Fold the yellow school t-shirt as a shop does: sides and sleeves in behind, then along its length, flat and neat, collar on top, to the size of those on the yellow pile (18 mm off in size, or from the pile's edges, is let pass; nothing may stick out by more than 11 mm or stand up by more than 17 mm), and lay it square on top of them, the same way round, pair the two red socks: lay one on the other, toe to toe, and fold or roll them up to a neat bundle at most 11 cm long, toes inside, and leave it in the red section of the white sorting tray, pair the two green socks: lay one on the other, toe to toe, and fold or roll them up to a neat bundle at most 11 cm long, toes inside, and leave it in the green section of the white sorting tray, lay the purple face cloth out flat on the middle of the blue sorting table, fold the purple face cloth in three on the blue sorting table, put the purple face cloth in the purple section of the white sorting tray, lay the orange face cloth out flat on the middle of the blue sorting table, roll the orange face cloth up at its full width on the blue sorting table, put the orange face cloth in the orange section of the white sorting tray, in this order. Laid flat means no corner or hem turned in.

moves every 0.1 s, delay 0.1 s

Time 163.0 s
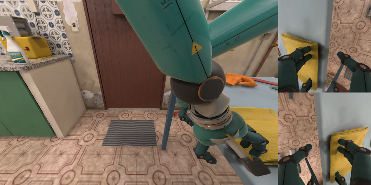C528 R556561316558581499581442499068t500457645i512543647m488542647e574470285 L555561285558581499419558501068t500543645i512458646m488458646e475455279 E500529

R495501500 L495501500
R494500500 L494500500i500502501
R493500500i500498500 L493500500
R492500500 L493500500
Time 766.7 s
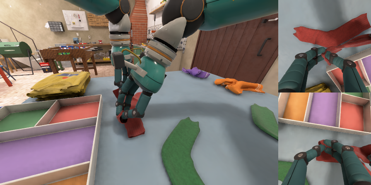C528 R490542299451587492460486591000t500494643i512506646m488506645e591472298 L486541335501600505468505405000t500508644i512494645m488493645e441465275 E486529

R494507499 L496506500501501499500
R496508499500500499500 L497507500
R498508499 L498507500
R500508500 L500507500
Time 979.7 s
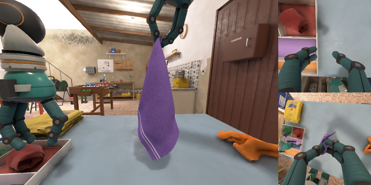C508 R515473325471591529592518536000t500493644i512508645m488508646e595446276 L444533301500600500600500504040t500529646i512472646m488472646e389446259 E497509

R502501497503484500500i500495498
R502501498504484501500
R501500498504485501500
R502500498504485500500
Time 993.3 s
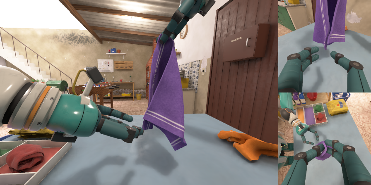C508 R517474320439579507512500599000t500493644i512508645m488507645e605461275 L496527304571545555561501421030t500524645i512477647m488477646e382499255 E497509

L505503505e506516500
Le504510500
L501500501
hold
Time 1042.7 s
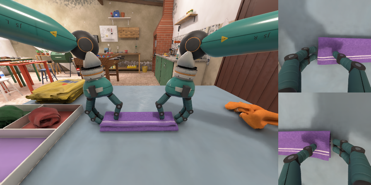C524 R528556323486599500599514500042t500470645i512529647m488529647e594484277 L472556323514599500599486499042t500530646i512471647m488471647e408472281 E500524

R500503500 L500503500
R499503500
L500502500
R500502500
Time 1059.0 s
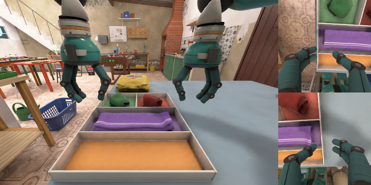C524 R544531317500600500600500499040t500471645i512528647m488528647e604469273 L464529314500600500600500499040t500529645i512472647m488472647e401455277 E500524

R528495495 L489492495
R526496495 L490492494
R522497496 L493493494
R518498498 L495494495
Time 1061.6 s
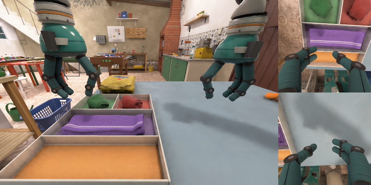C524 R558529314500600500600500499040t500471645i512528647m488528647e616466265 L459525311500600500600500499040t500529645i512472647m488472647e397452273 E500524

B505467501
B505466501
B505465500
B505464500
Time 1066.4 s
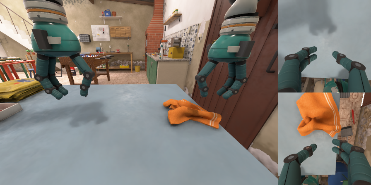C524 R549529319500600501600500509040t500471645i512528647m488528647e610466276 L451525306500600500600500509040t500529645i512472647m488472647e392452263 E494525

E427506
E453504
hold
hold
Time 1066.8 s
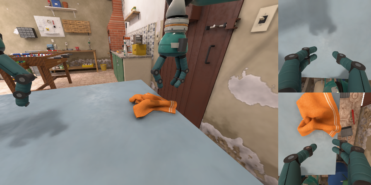C526 R521528330500600501593500537040t500471645i512528647m488528647e592465305 L430524290500600500593500537040t500529645i512472647m488472647e386451231 E478526

hold
hold
hold
hold
R501501500500496500500t500505500i500495500m500495500
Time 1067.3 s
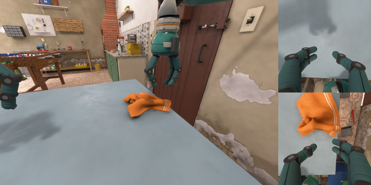C526 R520528330500600500592500538040t500471645i512528647m488528647e591465307 L429524288500600500592500538040t500529645i512472647m488472647e386451229 E477526

R502502501500492500500
R504504501500488500500
R505506501500485500500t500503499i500497499m500497499
R506507500500483500500t500500501i500499500m500499500
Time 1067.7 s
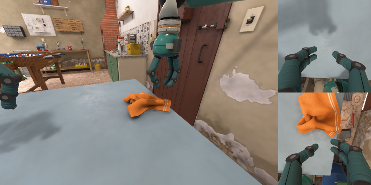C526 R521530330500600500585500553030t500475645i512523647m488523647e592466306 L429524288500600500592500538040t500529645i512472647m488472647e386451229 E477526

R505507500500483500500t500501500
R505507501500483500500
R504507501500483500500
R505507500500483500500
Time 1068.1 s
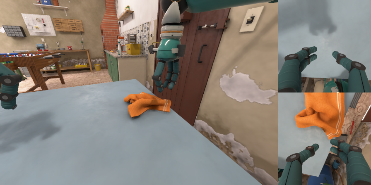C526 R523533331500600500568500573029t500476645i512523647m488523647e593467306 L429524288500600500592500538040t500529645i512472647m488472647e386451229 E477526

R505507500500483500500
R504508500500483500500
R504508501500483500500
R504508501500483500500
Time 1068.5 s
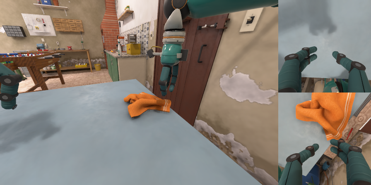C526 R525536331500600500548500588029t500476645i512523647m488523647e595469305 L429524288500600500592500538040t500529645i512472647m488472647e386451229 E477526

R505508501500483500500
R505509501500483499500
R504508502500483500500m500499500
R503508501500483500500
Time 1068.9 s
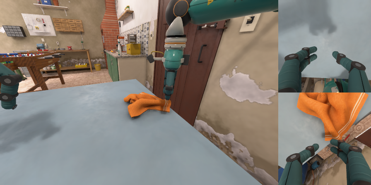C526 R527540331500600500524500597029t500476645i512523647m488523647e596470305 L429524288500600500592500538040t500529645i512472647m488472647e386451229 E477526

R503509501501483500500
R503509500501483500500
R503508500501483500500
R503507501501483500500
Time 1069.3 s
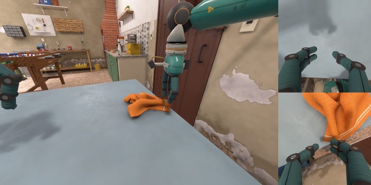C526 R528543332500600501499499600029t500476645i512523647m488522647e597472304 L429524288500600500592500538040t500529645i512472647m488472647e386451229 E477526

R503508501501483500500
R503509501501483500500
R503510501501483500500
R502511500501483501500
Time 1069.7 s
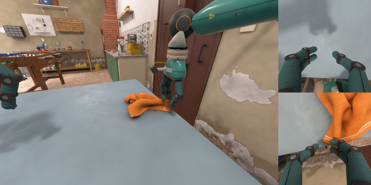C526 R529547332499600502473498596029t500476645i512523647m488522647e598473304 L429524288500600500592500538040t500529645i512472647m488472647e386451229 E477526

R502513500501484501500e502501499
R502514500501489500500
R501514502500494500500
R500513502500498500500
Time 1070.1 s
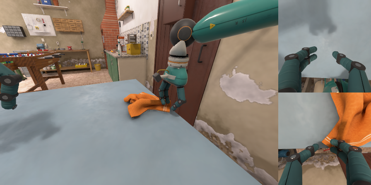C526 R530553332498600503457497590029t500476645i512523647m488522647e598474304 L429524288500600500592500538040t500529645i512472647m488472647e386451229 E477526

R500510502
R500506501
hold
hold
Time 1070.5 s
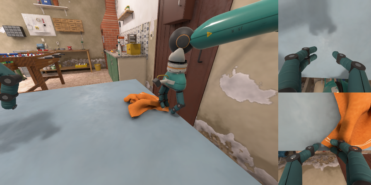C526 R530556333498600503457496590028t500476645i512522647m488522647e597476304 L429524288500600500592500538040t500529645i512472647m488472647e386451229 E477526

Ri500499500
hold
R499501500
hold
R500502500
R500503500i500501500
R500503500
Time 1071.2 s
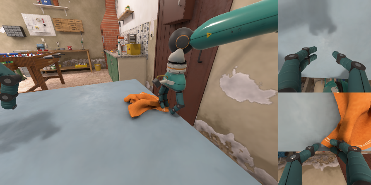C526 R530556333498600503457496590028t500476645i512521646m488522647e597476304 L429524288500600500592500538040t500529645i512472647m488472647e386451229 E477526

hold
Rm500501500
R501502500
Ri500502501
R500502500
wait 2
Ri500503501
R501502500500500500500
Rm500502501
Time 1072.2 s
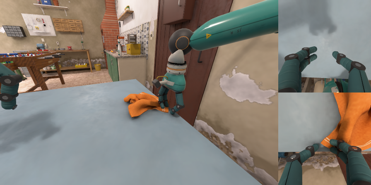C526 R530557333498600504457496590028t500476645i512521646m488521646e597476304 L429524288500600500592500538040t500529645i512472647m488472647e386451229 E477526

R500502500501500500500
Rt500501500i500500501m500500501
R500502501t500505499i500497500m500497499
R500502502t500504500m500496500
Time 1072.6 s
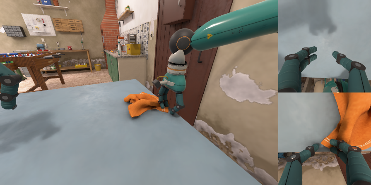C526 R530557333498600505457494590026t500478645i512520646m488521646e597476304 L429524288500600500592500538040t500529645i512472647m488472647e386451229 E477526

R500502502t500502500i500499500m500498500
R500502501t500504499i500497499m500496499
R500502501t500499500i500501500m500501500
R500502502t500503499i500499500m500498499
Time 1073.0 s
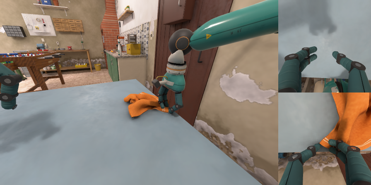C526 R529557334498600505457494590019t500481644i512517645m488518646e597477304 L429524288500600500592500538040t500529645i512472647m488472647e386451229 E477526

R500502502t500506498i500496499m500496499
R500502502t500509497i500494499m500494499
R500502502
R500502502t500505499i500496499m500495499
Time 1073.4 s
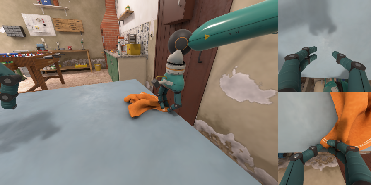C526 R529557335498600505457494590007t500488642i512513644m488513645e596477304 L429524288500600500592500538040t500529645i512472647m488472647e386451229 E477526

R500502501t500503500i500497500
R500502501t500503500i500497500m500496500
R499502502t500503500i500497500
Ri500497500m500496500
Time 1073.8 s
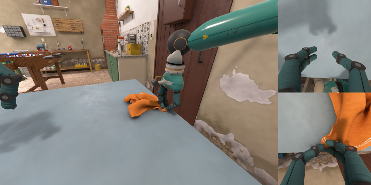C526 R529557336498600505457494590001t500491642i512509644m488510644e596477304 L429524288500600500592500538040t500529645i512472647m488472647e386451229 E477526

Rt500504499i500497500m500496499
Ri500497500
Rt500504499m500497499
Ri500498500m500497500
R501503500t500503499i500498500m500497500
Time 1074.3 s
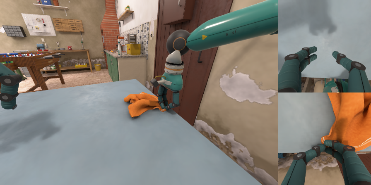C526 R528557336498600505457494590000t500495642i512506644m488507644e596477304 L429524288500600500592500538040t500529645i512472647m488472647e386451229 E477526

Ri500498500m500497499
Rt500502499i500498500m500497499
Ri500498500
hold
Rt500502500m500498500
R501500500500500500500
R501500499i500498500m500498500
R501500498t500503499m500497500
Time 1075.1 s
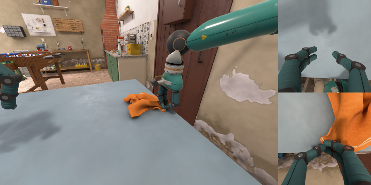C526 R528557336497600505457494590000t500496642i512504644m488505644e596477304 L429524288500600500592500538040t500529645i512472647m488472647e386451229 E477526

R500498498i500497499m500497499
R499496499t500503499m500497499
R499494499t500503499m500497499
R498493498
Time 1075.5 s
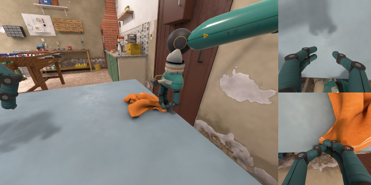C526 R528556335497600505457494590000t500497642i512504644m488504644e596477304 L429524288500600500592500538040t500529645i512472647m488472647e386451229 E477526

R498493498t500503499i500497499m500497499
R499495499
hold
R500501500t500504499m500497499 L500500500
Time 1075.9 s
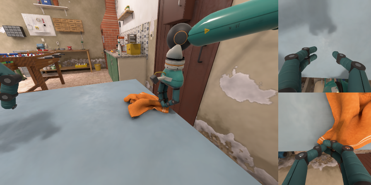C526 R528553335497600505457494590000t500497642i512503644m488503644e596475304 L429524288500600500592500538040t500529645i512472647m488472647e386451229 E477526

hold
Ri500496499
Rt500504498m500496498
hold
R500501500m500496499
R501504501t500499500i500499500m500499500
